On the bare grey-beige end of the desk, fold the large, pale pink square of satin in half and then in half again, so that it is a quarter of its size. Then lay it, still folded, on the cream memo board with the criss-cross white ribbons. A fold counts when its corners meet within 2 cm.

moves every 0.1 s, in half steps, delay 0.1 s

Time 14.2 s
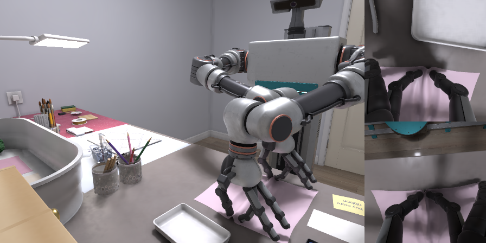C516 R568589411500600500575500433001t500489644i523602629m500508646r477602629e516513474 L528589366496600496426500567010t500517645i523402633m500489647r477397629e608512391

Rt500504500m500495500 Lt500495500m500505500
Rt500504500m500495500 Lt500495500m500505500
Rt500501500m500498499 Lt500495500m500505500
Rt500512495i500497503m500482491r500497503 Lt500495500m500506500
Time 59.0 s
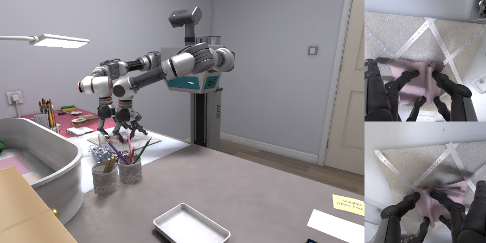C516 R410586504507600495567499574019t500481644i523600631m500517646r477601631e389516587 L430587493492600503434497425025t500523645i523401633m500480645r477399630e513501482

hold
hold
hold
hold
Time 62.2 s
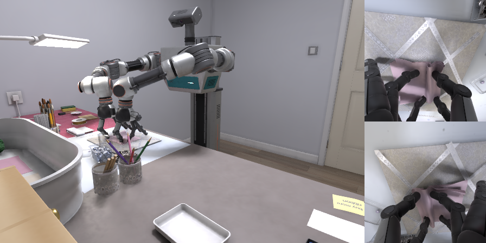C516 R410586504507600495567499574019t500481644i523600631m500517646r477601631e389516587 L430587493492600503434497425025t500523645i523401633m500480645r477399630e513501482

Rt500498501i500501499m500502500r500501499 Lt500502500m500496501
Rt500495501i500502499m500505500 L498500501t500507500m500491501r500499499
Rt500492500i500502498m500508500 Lt500512500m500487501
Rt500493500m500507500r500502498 Lt500511500m500487501
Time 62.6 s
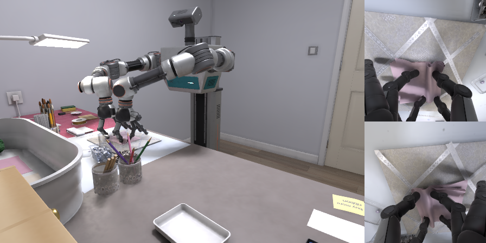C516 R410586504507600495567499574024t500479645i523602630m500520646r477601631e389516587 L430587493492600503434497425032t500526645i523398630m500477646r477399630e513501482

Rt500494500i500501499 L500502500m500488501r500499499
Rr500503497 Lm500490501
Ri500503498 Lm500491501
Ri500503497
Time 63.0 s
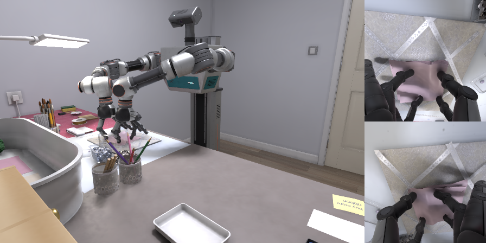C516 R410586504507600495567499574036t500473645i523600631m500526647r477600631e389516587 L430587493492600503434497425050t500535645i523398629m500468646r477398629e513501482

R500498500i500502498 L498502501m500493501
R498492501
R495486503 L498504504
R493482504t500501500 Lm500498500
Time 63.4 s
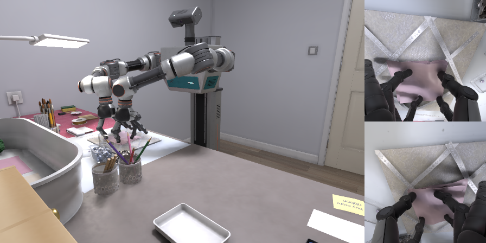C516 R410585504507600495567499574036t500472645i523603629m500526646r477600631e389515587 L430586493492600503434497425055t500535645i523398629m500463647r477398629e512501483

R494476506 L497504502t500498500m500502500
R495470511 L497504502t500494499i500503503m500509499r500504503
R496470512 L497502502t500490498i500506505m500515498r500506505
R498472511 L497502502i500506505r500506505
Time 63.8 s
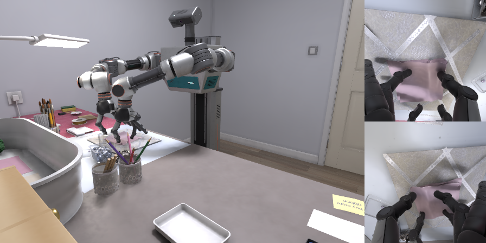C516 R409579506507600495567499574036t500473645i523603629m500526646r477600631e386511589 L429587494492600503434497425048t500532644i523399630m500467646r477400631e512501483

R501478512 L497494499t500494500i500506505m500507500r500506505
R503482515 L500484500t500496501i500506505r500506505
R504484514 L503472501t500504502i500498498m500494502r500494495
R506490513 L506462501t500510501i500495495m500489501r500492493
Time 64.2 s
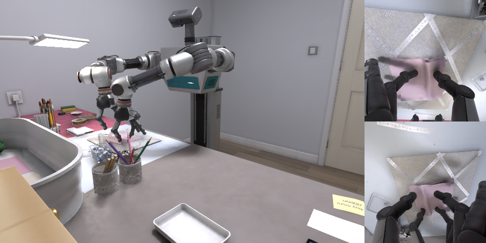C516 R409575509507600495567499574035t500473645i523603629m500526646r477600631e384509592 L429585494492600503434497425031t500525644i523406636m500477645r477406636e512499483

R506494513 L510452501i500491492m500490501
R506498513 L513450501i500491492
R506498508 L508466502i500492493
R502500503 L504488502i500496496
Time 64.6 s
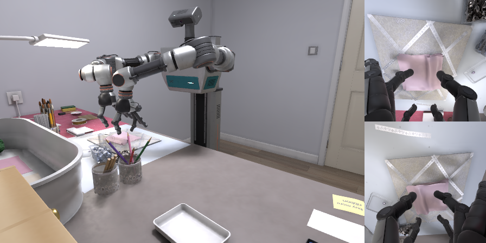C516 R411573511507600495567499574035t500473645i523603629m500526646r477600631e382508593 L431575494491600503434496425050t500534645i523401632m500467647r477398629e516494482

L500498500i500496496
Li500497497
Li500498498
hold
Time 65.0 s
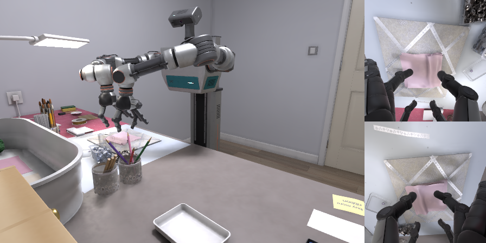C516 R411574512507600495567499574035t500473645i523603629m500526646r477600631e382508593 L431574494492600503434497425051t500535645i523400632m500466647r477398629e516494482

hold
hold
hold
Li500497498
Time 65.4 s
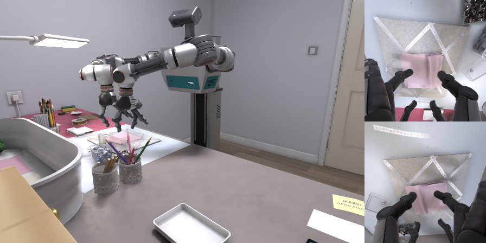C516 R411574512507600495567499574035t500473645i523603629m500526646r477600631e382508593 L431574494492600503434497425051t500535645i523401633m500466647r477398629e516494482

hold
Li500496496
hold
hold
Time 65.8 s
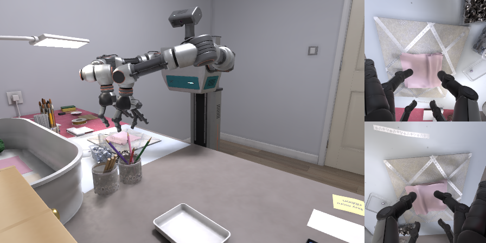C516 R411574512507600495567499574035t500473645i523603629m500526646r477600631e382508593 L431574494492600503434497425051t500535645i523399630m500466647r477398629e516494482

hold
hold
hold
hold
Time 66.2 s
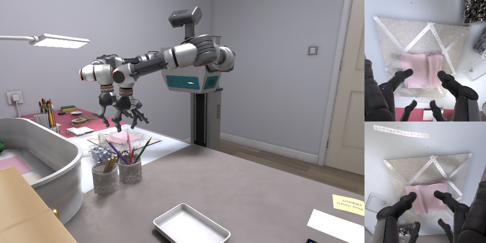C516 R411574512507600495567499574035t500473645i523603629m500526646r477600631e382508593 L431574494492600503434497425051t500535645i523397629m500466647r477398629e516494482

hold
hold
hold
hold
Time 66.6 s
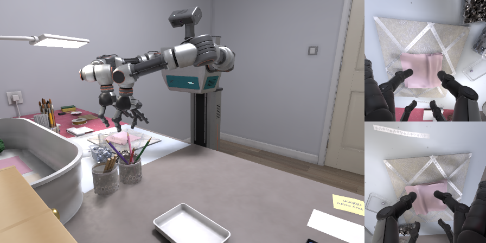C516 R411574512507600495567499574035t500473645i523603629m500526646r477600631e382508593 L431574494492600503434497425051t500535645i523397629m500466647r477398629e516494482

hold
hold
hold
hold
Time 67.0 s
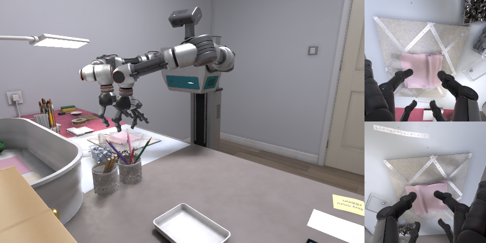C516 R411574512507600495567499574035t500473645i523603629m500526646r477600631e382508593 L431574494492600503434497425051t500535645i523397629m500466647r477398629e516494482

hold
hold
hold
hold
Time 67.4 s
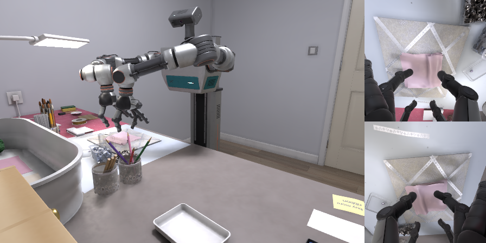C516 R411574512507600495567499574035t500473645i523603629m500526646r477600631e382508593 L431574494492600503434497425051t500535645i523397629m500466647r477398629e516494482

hold
hold
hold
hold
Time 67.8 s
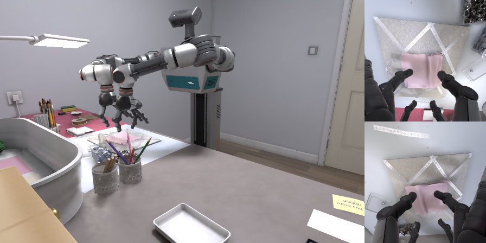C516 R411574512507600495567499574035t500473645i523603629m500526646r477600631e382508593 L431574494492600503434497425051t500535645i523397629m500466647r477398629e516494482

hold
hold
hold
hold
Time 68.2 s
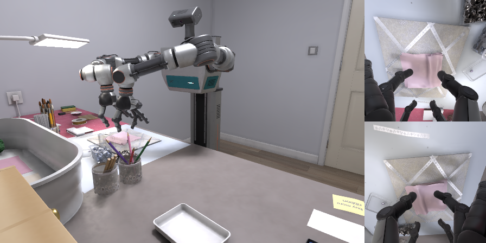C516 R411574512507600495567499574035t500473645i523603629m500526646r477600631e382508593 L431574494492600503434497425051t500535645i523397629m500466647r477398629e516494482

hold
hold
hold
hold
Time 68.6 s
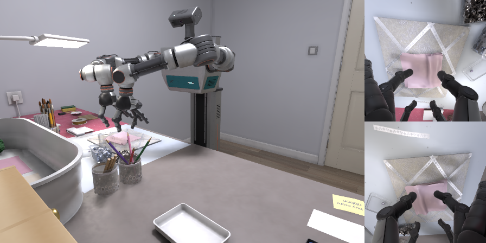C516 R411574512507600495567499574035t500473645i523603629m500526646r477600631e382508593 L431574494492600503434497425051t500535645i523397629m500466647r477398629e516494482

hold
hold
hold
hold
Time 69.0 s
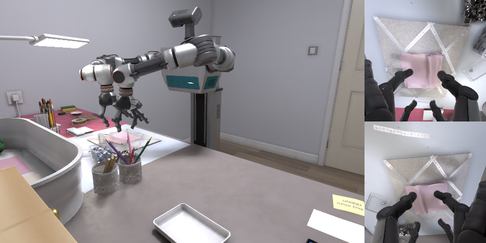C516 R411574512507600495567499574035t500473645i523603629m500526646r477600631e382508593 L431574494492600503434497425051t500535645i523397629m500466647r477398629e516494482

hold
hold
hold
hold
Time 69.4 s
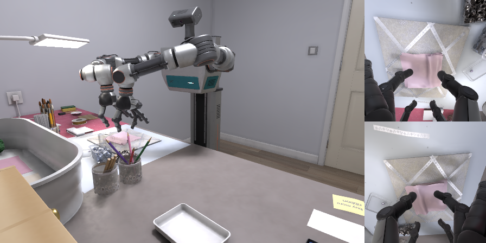C516 R411574512507600495567499574035t500473645i523603629m500526646r477600631e382508593 L431574494492600503434497425051t500535645i523397629m500466647r477398629e516494482

hold
hold
hold
hold
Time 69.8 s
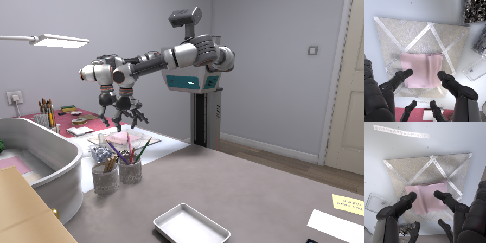C516 R411574512507600495567499574035t500473645i523603629m500526646r477600631e382508593 L431574494492600503434497425051t500535645i523397629m500466647r477398629e516494482

hold
hold
hold
hold
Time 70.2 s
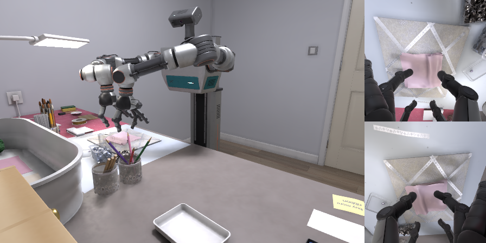C516 R411574512507600495567499574035t500473645i523603629m500526646r477600631e382508593 L431574494492600503434497425051t500535645i523397629m500466647r477398629e516494482

hold
hold
hold
hold
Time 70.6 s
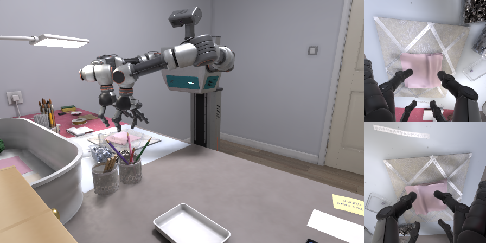C516 R411574512507600495567499574035t500473645i523603629m500526646r477600631e382508593 L431574494492600503434497425051t500535645i523397629m500466647r477398629e516494482

hold
hold
hold
hold
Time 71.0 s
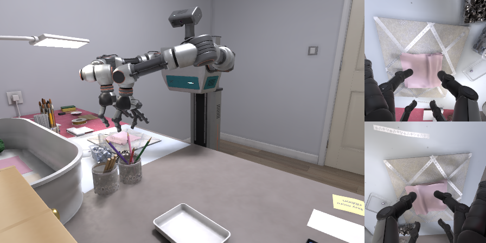C516 R411574512507600495567499574035t500473645i523603629m500526646r477600631e382508593 L431574494492600503434497425051t500535645i523397629m500466647r477398629e516494482

hold
hold
hold
hold
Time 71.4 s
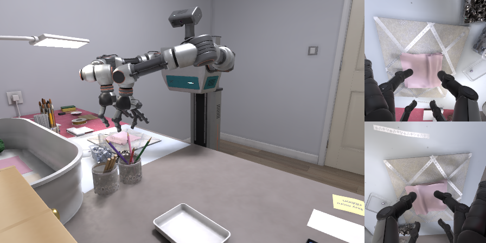C516 R411574512507600495567499574035t500473645i523603629m500526646r477600631e382508593 L431574494492600503434497425051t500535645i523397629m500466647r477398629e516494482

hold
hold
hold
hold
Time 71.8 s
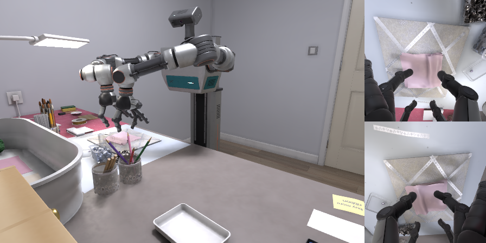C516 R411574512507600495567499574035t500473645i523603629m500526646r477600631e382508593 L431574494492600503434497425051t500535645i523397629m500466647r477398629e516494482

hold
hold
hold
hold
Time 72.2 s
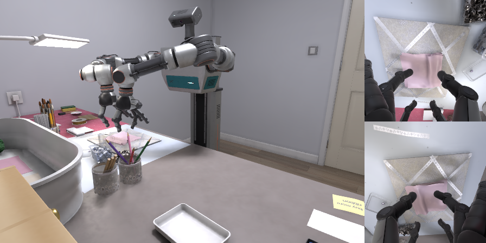C516 R411574512507600495567499574035t500473645i523603629m500526646r477600631e382508593 L431574494492600503434497425051t500535645i523397629m500466647r477398629e516494482

hold
R512506504502500499500 L511484495
R527514508502500496500 L525468491501500497500
R542520513506500494500 L538452485
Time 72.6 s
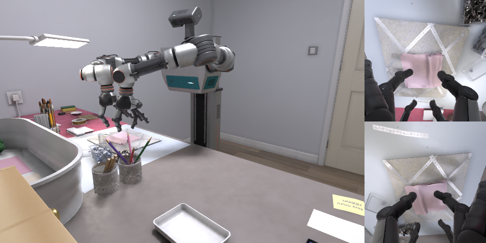C516 R413575512508600496567497574035t500473645i523603629m500526646r477600631e383509593 L433572493492600503434497425051t500535645i523397629m500466647r477398629e518492481

R549524516507500496500 L544442483501502497500
R546528515507500496500 L543444481501502494500
R540532514506500494500 L535454484501500494500
R525534510504500495500 L524466489
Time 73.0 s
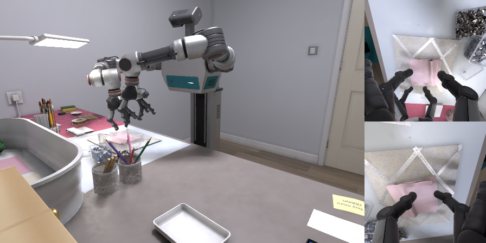C516 R423580515512599501567492574035t500473645i523603629m500526646r477600631e385513591 L442560490495600503433499426051t500535645i523397629m500466647r477398629e527486479

R513532506 L517476493501500497500
R506526501 L509488496
R502516499
R498508501
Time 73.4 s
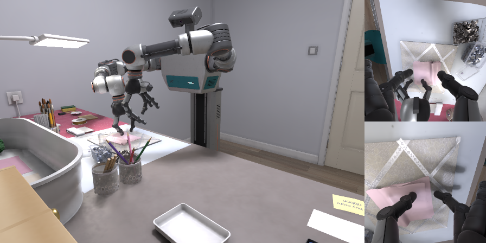C516 R426586516513599502566490574035t500473645i523603629m500526646r477600631e385516591 L445556489496600504433500426051t500535645i523397629m500466647r477398629e529484479

R501506504t500499500
R500506507
R499506510
R501506512t500499501
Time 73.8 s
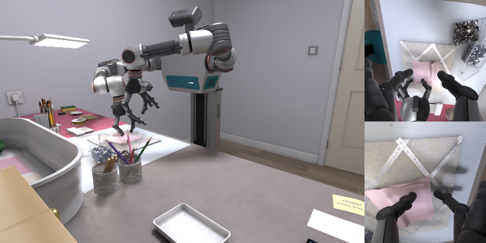C516 R426586517513599501566491574036t500472644i523603629m500526646r477600631e385516592 L445556489496600504433500426051t500535645i523397629m500466647r477398629e529484479

R501504512 L500500500
R500494507t500500501
R499482503
R496462501t500501500
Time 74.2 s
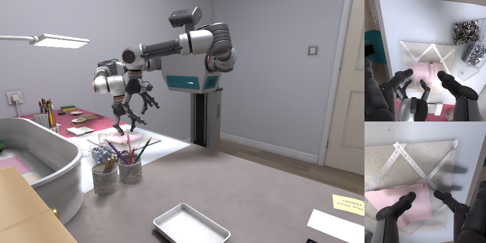C516 R426585519513599501566490574037t500471645i523603629m500526646r477600631e384515593 L445556489496600504433500426051t500535645i523397629m500466647r477398629e529484479

R488446501
R475434502498500504500
R463430505496500508500
R458432506496500508500
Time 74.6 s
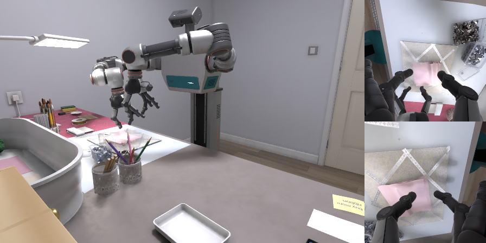C516 R421573519511599500567493574036t500472645i523603629m500526646r477600631e381507595 L445556489496600504433500426051t500535645i523397629m500466647r477398629e529484479

R457436504497500507500
R463446503497500507500
R471456503499500506500
R478466503499500506500
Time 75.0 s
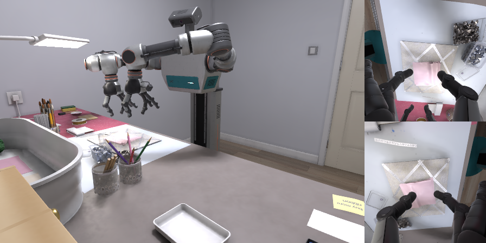C516 R414561520506600497567498574036t500472645i523603629m500526646r477600631e378501598 L445556489496600504433500426051t500535645i523397629m500466647r477398629e529484479

R484476501
R491488501
hold
hold
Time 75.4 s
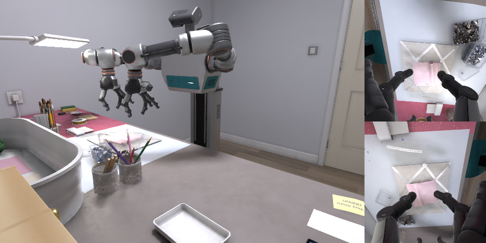C516 R410556520504600497567500574036t500472645i523603629m500526646r477600631e378498600 L445556489496600504433500426051t500535645i523397629m500466647r477398629e529484479

hold
hold
hold
hold
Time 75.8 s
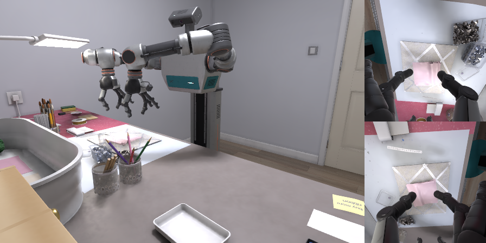C516 R410556520504600497567500574036t500472645i523603629m500526646r477600631e378498600 L445556489496600504433500426051t500535645i523397629m500466647r477398629e529484479

hold
hold
hold
hold
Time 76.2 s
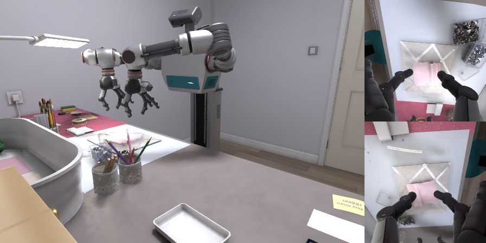C516 R410556520504600497567500574036t500472645i523603629m500526646r477600631e378498600 L445556489496600504433500426051t500535645i523397629m500466647r477398629e529484479

hold
hold
hold
hold
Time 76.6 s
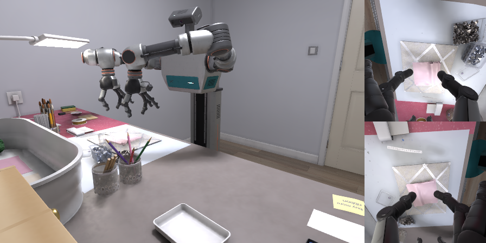C516 R410556520504600497567500574036t500472645i523603629m500526646r477600631e378498600 L445556489496600504433500426051t500535645i523397629m500466647r477398629e529484479

hold
hold
hold
hold
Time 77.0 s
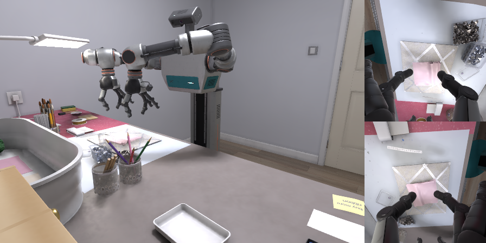C516 R410556520504600497567500574036t500472645i523603629m500526646r477600631e378498600 L445556489496600504433500426051t500535645i523397629m500466647r477398629e529484479

hold
hold
hold
hold
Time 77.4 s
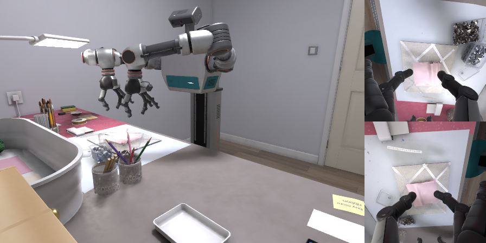C516 R410556520504600497567500574036t500472645i523603629m500526646r477600631e378498600 L445556489496600504433500426051t500535645i523397629m500466647r477398629e529484479

hold
hold
hold
hold
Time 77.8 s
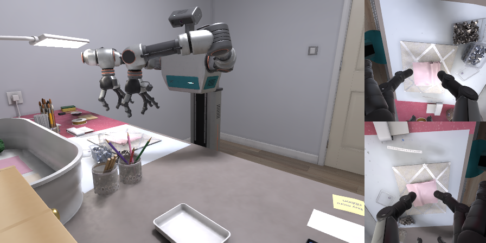C516 R410556520504600497567500574036t500472645i523603629m500526646r477600631e378498600 L445556489496600504433500426051t500535645i523397629m500466647r477398629e529484479

hold
hold
hold
hold
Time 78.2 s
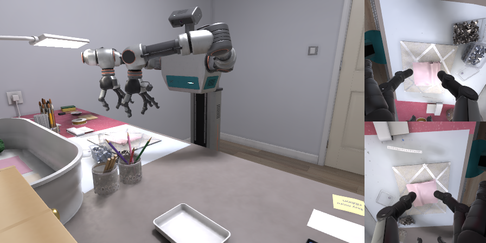C516 R410556520504600497567500574036t500472645i523603629m500526646r477600631e378498600 L445556489496600504433500426051t500535645i523397629m500466647r477398629e529484479

hold
hold
hold
hold
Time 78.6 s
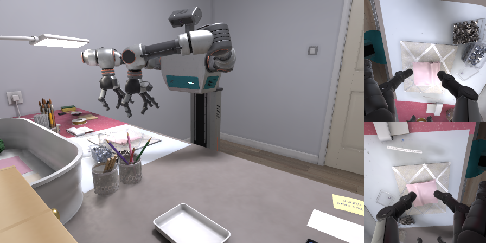C516 R410556520504600497567500574036t500472645i523603629m500526646r477600631e378498600 L445556489496600504433500426051t500535645i523397629m500466647r477398629e529484479

hold
hold
hold
hold
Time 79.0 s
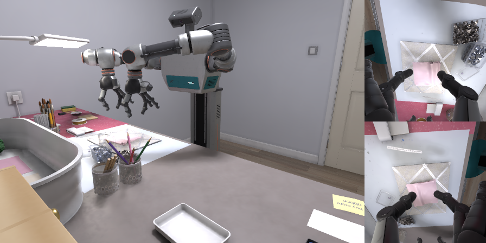C516 R410556520504600497567500574036t500472645i523603629m500526646r477600631e378498600 L445556489496600504433500426051t500535645i523397629m500466647r477398629e529484479

hold
hold
hold
hold
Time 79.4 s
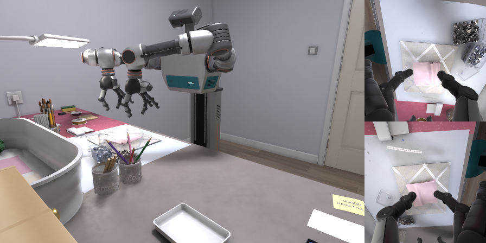C516 R410556520504600497567500574036t500472645i523603629m500526646r477600631e378498600 L445556489496600504433500426051t500535645i523397629m500466647r477398629e529484479

hold
hold
hold
hold
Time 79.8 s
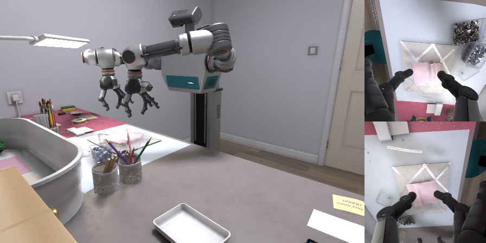C516 R410556520504600497567500574036t500472645i523603629m500526646r477600631e378498600 L445556489496600504433500426051t500535645i523397629m500466647r477398629e529484479

hold
hold
hold
hold
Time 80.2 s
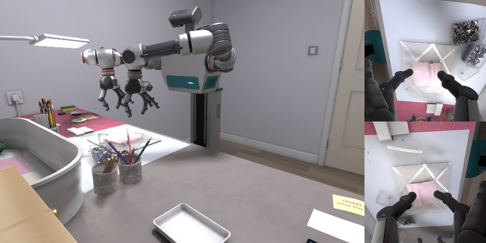C516 R410556520504600497567500574036t500472645i523603629m500526646r477600631e378498600 L445556489496600504433500426051t500535645i523397629m500466647r477398629e529484479

hold
hold
hold
hold
